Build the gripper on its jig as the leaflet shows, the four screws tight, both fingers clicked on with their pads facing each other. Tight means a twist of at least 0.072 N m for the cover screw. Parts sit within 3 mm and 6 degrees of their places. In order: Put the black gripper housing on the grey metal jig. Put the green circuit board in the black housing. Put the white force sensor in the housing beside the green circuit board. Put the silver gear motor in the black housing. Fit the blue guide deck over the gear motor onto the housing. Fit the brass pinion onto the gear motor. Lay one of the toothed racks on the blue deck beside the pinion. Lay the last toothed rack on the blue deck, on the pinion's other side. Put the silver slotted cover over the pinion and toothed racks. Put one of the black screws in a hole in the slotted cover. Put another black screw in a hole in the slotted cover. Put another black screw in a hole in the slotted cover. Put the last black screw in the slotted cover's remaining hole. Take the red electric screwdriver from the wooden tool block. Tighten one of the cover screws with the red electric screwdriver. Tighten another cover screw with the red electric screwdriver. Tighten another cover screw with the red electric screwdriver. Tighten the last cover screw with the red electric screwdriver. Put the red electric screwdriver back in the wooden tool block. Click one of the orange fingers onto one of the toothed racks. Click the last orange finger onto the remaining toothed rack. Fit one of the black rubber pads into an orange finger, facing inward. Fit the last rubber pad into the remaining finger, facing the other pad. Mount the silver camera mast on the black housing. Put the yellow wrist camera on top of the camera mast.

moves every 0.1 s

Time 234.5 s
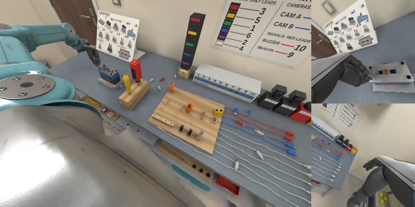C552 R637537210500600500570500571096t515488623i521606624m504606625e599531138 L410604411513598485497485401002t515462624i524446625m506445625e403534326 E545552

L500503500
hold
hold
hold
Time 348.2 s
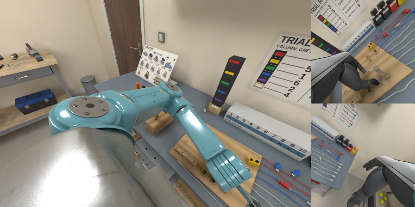C540 R626542171500600500587500549096t515488623i521606624m504606625e570535112 L562618293500600500429500430014t515474624i515433626m507457574e511565340 E561540

L500510499500499500500
L500505500
hold
L500501500
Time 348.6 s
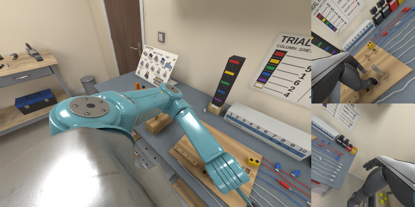C540 R626542171500600500587500549096t515488623i521606624m504606625e570535112 L562620293500600500430500429014t515474624i515433626m507457574e511567340 E561540

hold
L500500500
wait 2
L500506500
L500512499
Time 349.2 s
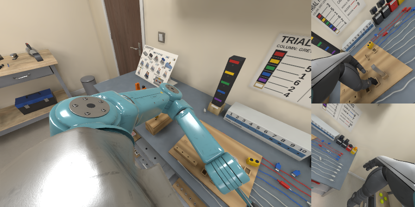C540 R626542171500600500587500549096t515488623i521606624m504606625e570535112 L562621293500600500430500429014t515474624i515433626m507457574e511567340 E561540

L500515499
L500514499
L499512500
L499510500
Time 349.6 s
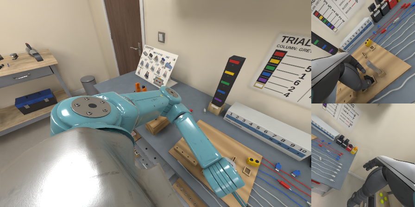C540 R626542171500600500587500549096t515488623i521606624m504606625e570535112 L562627292500600500430500429014t515474624i515433626m507457574e510570338 E561540

L500506500
hold
hold
hold
Lt500495500i500507500
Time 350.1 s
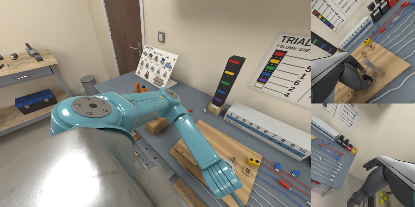C540 R626542171500600500587500549096t515488623i521606624m504606625e570535112 L562629292500600500430500429014t515473624i515433626m507457574e509571338 E561540

hold
Li501507499
Lt500496500i501507499
Lt500496500i501506500
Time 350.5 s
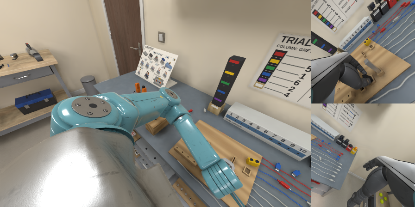C540 R626542171500600500587500549096t515488623i521606624m504606625e570535112 L562629292500600500430500429004t515468624i516442625m507457574e509571338 E561540

Lt500496500
Lt500500499i500501500
Lt500496499i500504498m500500499
Lt500492498i501508497m500500497
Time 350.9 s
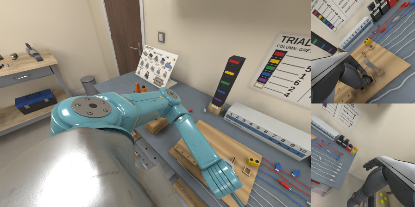C540 R626542171500600500587500549096t515488623i521606624m504606625e570535112 L562629292500600500430500429002t515467624i516444625m507457574e509571338 E561540

Lt501490497i502510496
L500499500m500500497
L500497500t501490497i502510497m500500497
L500493500t501493498i501506498m500500497
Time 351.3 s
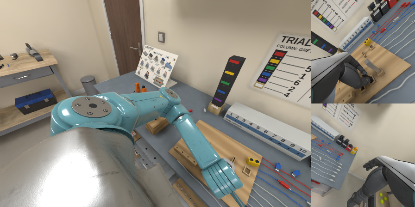C540 R626542171500600500587500549096t515488623i521606624m504606625e570535112 L562628292500600500430500429000t515466624i517444625m507457570e509571338 E561540

L500489500t501496499i500504499m500500497
L500484500m500500497e503490503
L500479501m500499498
L500472503
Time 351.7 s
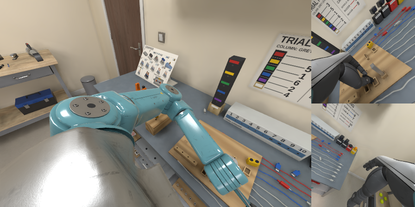C540 R626542171500600500587500549096t515488623i521606624m504606625e570535112 L562622293500600500430500429001t515466624i516444626m507456567e510567339 E561540

L499464505
L497456509e499474511
L496452515i501505498e497458516
L494453522t500494499i501506498e489448521
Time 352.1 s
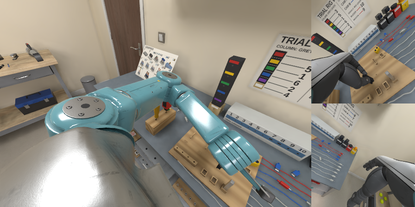C540 R627542171500600500587500549096t515488623i521606624m504606625e570535112 L561602298500600500430500429002t515466624i516444625m507456566e510556344 E561540

L493455528t500493498i501507497m500500499e478455521
L491459534t501494498i501506498m500500498e466467521
L490463538t501495499i501505499e459476519
L489468541500501500500t501496499i501504499m499500500e453481517
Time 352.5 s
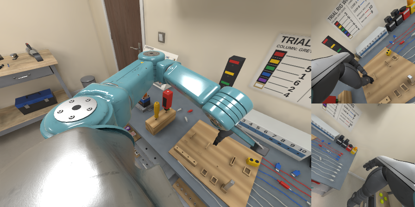C540 R626542171500600500587500549096t515488623i521606624m504606625e570535112 L557585312500600500429500429002t515466624i516444626m507456565e497541352 E561540

L488472544t501495499i501506498m500500501
L487476547t501493498
L487479549t501492498i501507497m500500499
L485483549t501491497i501508497m500500498
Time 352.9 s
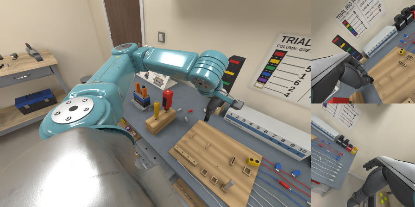C540 R626541171500600500587500549096t515488623i521606624m504606625e570535112 L551575332500600500429500430001t516466624i516444625m507455565e475536357 E561540

L483485550t501490497i501509497
L481488550i502510497m500500498
L480490549
L478492548
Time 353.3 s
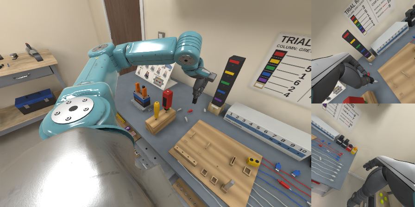C540 R626541171500600500587500549096t515488623i521606624m504606625e570535112 L543570353500600500429500430001t516466624i517444625m507455563e457536355 E561540

L475493548
L473494547501501501500
L471496546
L469498544
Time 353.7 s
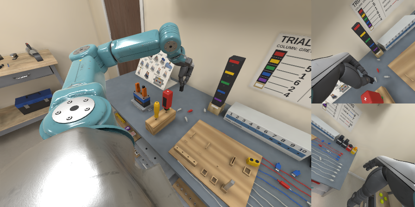C540 R626541171500600500587500549096t515488623i521606624m504606625e570535112 L531568373499600500428500430001t516466624i517445625m507455563e444537351 E561540

L467498543
L466499541
L464500540500500500500
L462501539
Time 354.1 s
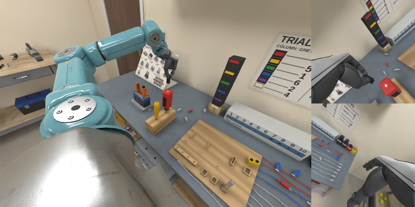C540 R626541171500600500587500549096t515488623i521606624m504606625e570535112 L516568390500600500428500431001t516466624i517445625m507455563e434537347 E561540

L460501537
L459502535
L458504533e489503494
L457506532500501500500
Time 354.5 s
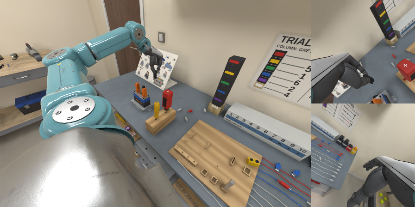C540 R626542171500600500587500549096t515488623i521606624m504606625e570535112 L500569403500600500428500431001t516466624i517445625m507455563e428537343 E561540

L457508531
L457512530
L459515528
L464518525
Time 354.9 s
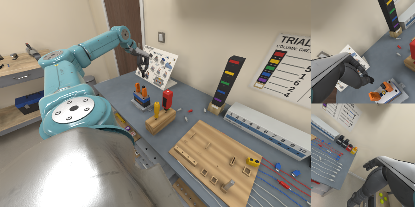C540 R626542171500600500587500549096t515488623i521606624m504606625e570535112 L480574417500600500427500431001t516466624i517445625m507455563e426538342 E561540

L470520520
L478522515
L486522510
L492519506
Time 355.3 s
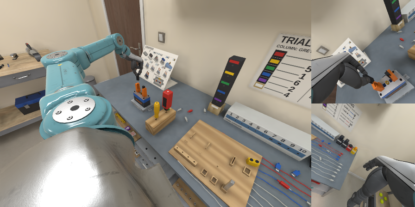C540 R626542171500600500587500549096t515488623i521606624m504606625e570535112 L472583423500600500427500431001t516466624i517445625m507455563e427538342 E561540

L496514503t502492498i500508497
L498509501t502495499i500505498
L499505500t502496499i500504498m500500502
Lt501496499
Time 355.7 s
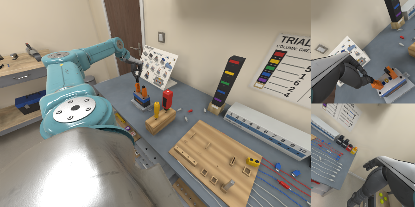C540 R626542171500600500587500549096t515488623i521606624m504606625e570535112 L471587424500600500427500431002t517466624i516444625m507456564e427538342 E561540

Lm500500503
L500500500500501500500
hold
hold
hold
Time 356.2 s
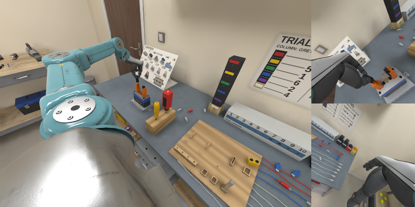C540 R626542171500600500587500549096t515488623i521606624m504606625e570535112 L471587424500600500427500432002t517466624i516444625m507455566e427538342 E561540

L501502500500500501500
L501505500501500502500
L501507500501500503500
L500506500501500503500
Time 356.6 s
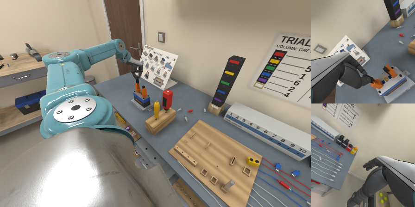C540 R626542171500600500587500549096t515488623i521606624m504606625e570535112 L471589424497600501427498432002t517466624i516444625m507455566e427538342 E561540

L501505500
L501504500
L500503501
L500502501t499496499
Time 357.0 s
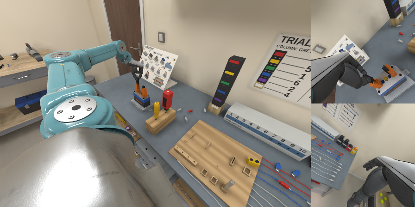C540 R626542171500600500587500549096t515488623i521606624m504606625e570535112 L471591424496600501427498432002t517466624i516444625m507455566e427538343 E561540

L500502500
hold
hold
hold
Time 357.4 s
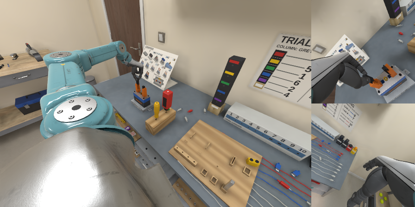C540 R626542171500600500587500549096t515488623i521606624m504606625e570535112 L471591424496600501427498432002t516466624i516444625m507455566e428538343 E561540

L500502500
L500504500
L500505500
L500505500
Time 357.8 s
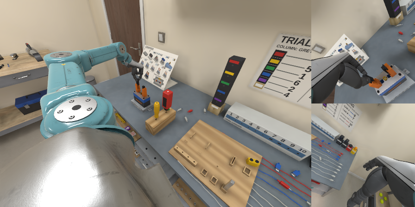C540 R626542171500600500587500549096t515488623i521606624m504606625e570535112 L471592424496600501427498432002t516466624i516444625m507455566e428539343 E561540

L500505500
L500505500
L500505500
L500505500
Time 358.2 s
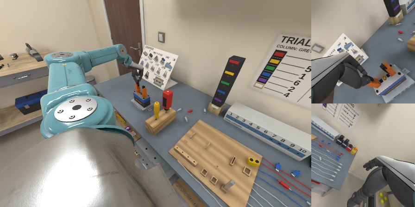C540 R626542171500600500587500549096t515488623i521606624m504606625e570535112 L471595424496600501427498432002t516466624i516444625m507455566e428539343 E561540

L500505500
L500505500
L500505500
L500505500
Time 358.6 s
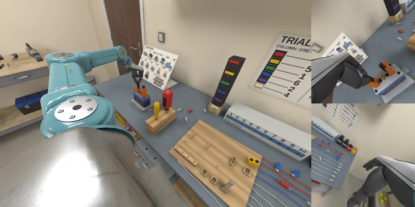C540 R626542171500600500587500549096t515488623i521606624m504606625e570535112 L471597424496600501427498432002t516466624i516444625m507455566e428539343 E561540

L500505500
L500504500
hold
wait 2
Lt500498500i500502500
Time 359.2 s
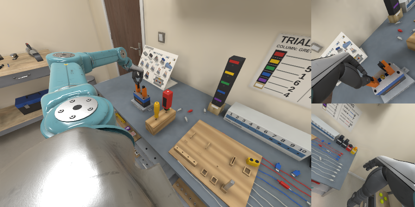C540 R626542171500600500587500549096t515488623i521606624m504606625e570535112 L471598424496600501427498432002t516466624i516444625m507455566e428539343 E561540

Lt501500500i500501500
Lt500501500i500499500
Lt500502500i500498500
Lt500502500i500497500
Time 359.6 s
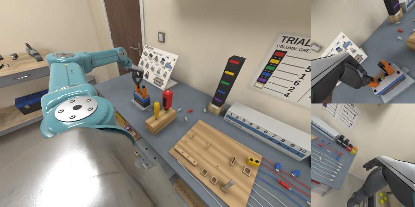C540 R626542171500600500587500549096t515488623i521606624m504606625e570535112 L471598424496600501427498432004t516468625i516443625m507455566e428539343 E561540

Lt500503500i500497500
Lt500505500i499493500m500500502
Li499493500
Li499494500m500500502
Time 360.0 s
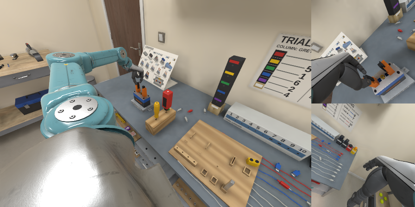C540 R626542171500600500587500549096t515488623i521606624m504606625e570535112 L471598424496600501427498432012t516472625i516437625m507455568e428539343 E561540

Lm500500502
Lm500500502
Lm500500502
L500495500m500500502
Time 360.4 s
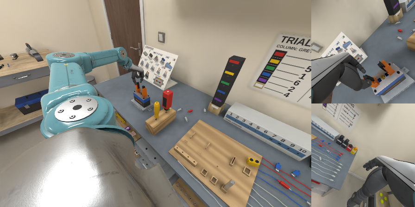C540 R626542171500600500587500549096t515488623i521606624m504606625e570535112 L471598424496600501427498432014t516473625i515433625m507456570e428539343 E561540

L500485500m500500502
L504474495500502500500m500500502
L510467486500505500500m499500502e492500495
L516468476500508500500e490501493
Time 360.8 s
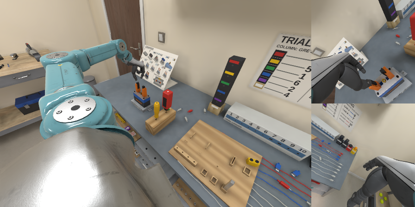C540 R626542171500600500587500549096t515488623i521606624m504606625e570535112 L474587420496600502424498435014t516474625i515433625m506456572e426538342 E561540

L523473467499511500500m500500502e489501491
L527479460499512500500
L530484457499513499500m500501501
L531489456499513499500
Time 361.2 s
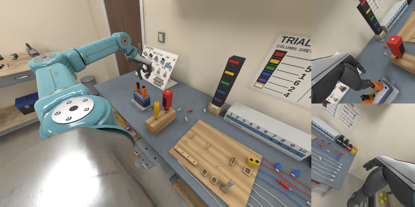C540 R626542171500600500587500549096t515488623i521606624m504606625e570535112 L484579406496600502415498448014t516474625i515433625m506456574e421538338 E561540

L531493455499514500500
L532495454499514500500
L532497454499513499500
L532498455499513499500e502503502
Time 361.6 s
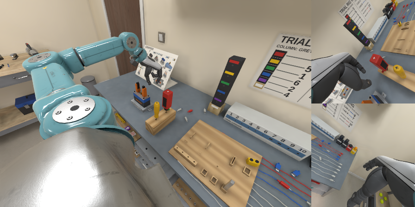C540 R626542171500600500587500549096t515488623i521606624m504606625e570535112 L499576384497600503405498468014t516474625i515433625m506457574e419538336 E561540

L532499455499514499500
L532499455499514499500
L532500455498513500500
L532501455499513500500
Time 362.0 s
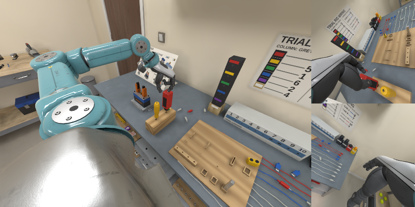C540 R626542171500600500587500549096t515488623i521606624m504606625e570535112 L513576365498600502401498487014t516474625i515433625m506457574e422538339 E561540

L532502455499513499500
L531502455499513499500
L531502454499514499500
L531503455499514500500
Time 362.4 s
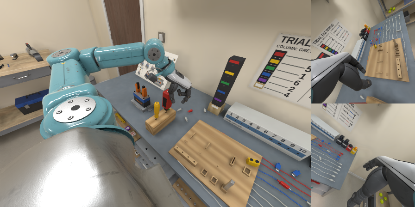C540 R626542171500600500587500549096t515488623i521606624m504606625e570535112 L525577348499600502400499504014t516474625i515433625m506457574e430537344 E561540

L532504455499513500500
L532505455499513499500
L531507455499513499500
L531508456499513500500e545500516
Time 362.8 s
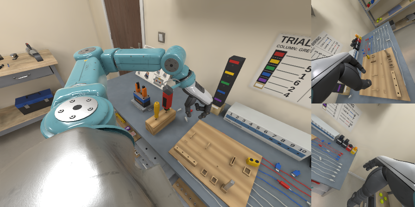C540 R626542171500600500587500549096t515488623i521606624m504606625e570535112 L538579329499600502403499523014t516474625i515433625m506457574e446538352 E561540

L531509456499513500500
L531510456500513499500
L530514456500513499500
L530516457499513499500
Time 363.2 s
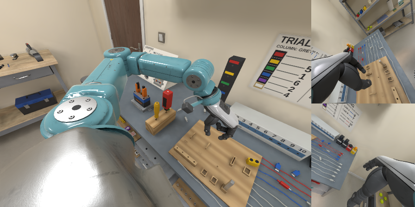C540 R627542171500600500587500549096t515488623i521606624m504606625e570535112 L553585308500600501410499544014t516474625i515433625m506457574e468539357 E561540

L529519458499513500500e553507498
L527523461499513500500e550508494
L526528464499513499500e545513491
L521531469499512499500
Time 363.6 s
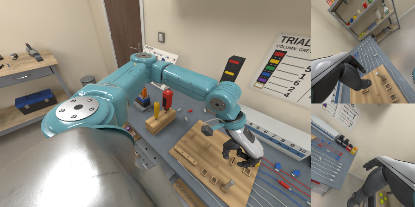C540 R626542171500600500587500549096t515488623i521606624m504606625e570535112 L563593294499600500419499558014t516474625i515433625m506457574e489543355 E561540

L515532477500511499500
L511531485500509499500
L506528491500507500500
L503522495500505500500
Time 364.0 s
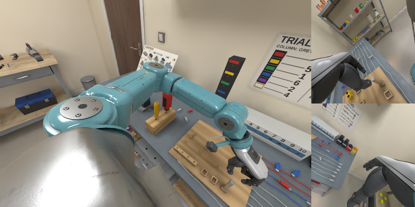C540 R626542171500600500587500549096t515488623i521606624m504606625e570535112 L568607286499600500428499569014t516474625i515433625m506457574e499550351 E561540

L502515498
L501509499
L500505499
hold
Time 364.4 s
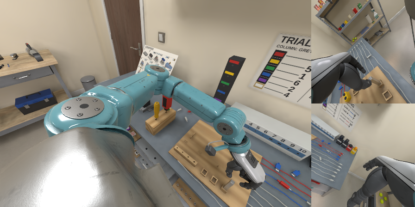C540 R627542171500600500587500549096t515488623i521606624m504606625e570535112 L569611285500600500429500570014t516474625i515433625m506457574e499553350 E561540

hold
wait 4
L500506501500501500500
L500512501500502500500
L499515501
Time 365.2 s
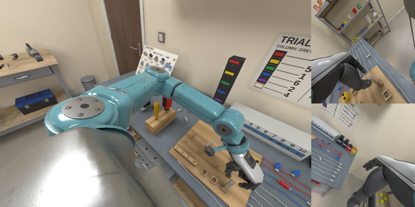C540 R627542171500600500587500549096t515488623i521606624m504606625e570535112 L569613286500600500430500571014t516474625i515433625m506457574e499554350 E561540

L499514500
L500512500
L500509500
L500506500
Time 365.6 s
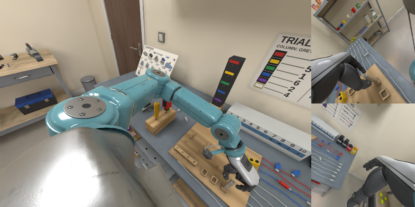C540 R626542171500600500587500549096t515488623i521606624m504606625e570535112 L569619286500600500430500571014t516474625i515433625m506457574e499557349 E561540

hold
hold
hold
Lt499494500i500505500
hold
